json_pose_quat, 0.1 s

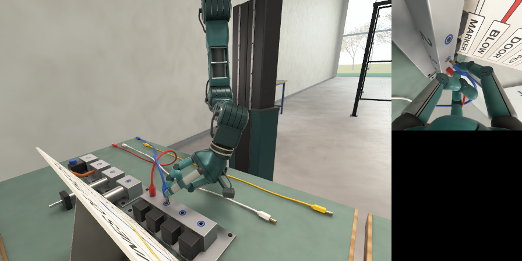R 410 303 87, 84 -21 -50, 49 -11 86, 20, tips 0 29 105, 11 7 152, -11 7 152. Base. Camera 540 733 387, -41 -86 -30, -89 44 -4
{"arm": {"position": [0.410, 0.303, 0.087], "rotation": [0.394, 0.680, 0.537, 0.305], "gripper": 0.020, "thumb": [0.000, 0.029, 0.105], "index": [0.011, 0.007, 0.152], "middle": [-0.011, 0.007, 0.152]}, "base": [0.000, 0.000, 0.000]}

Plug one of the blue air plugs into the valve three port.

{"arm": {"position": [0.411, 0.303, 0.086], "rotation": [0.397, 0.679, 0.542, 0.297], "gripper": 0.006, "index": [-0.002, -0.001, 0.143], "middle": [0.002, -0.001, 0.144]}}
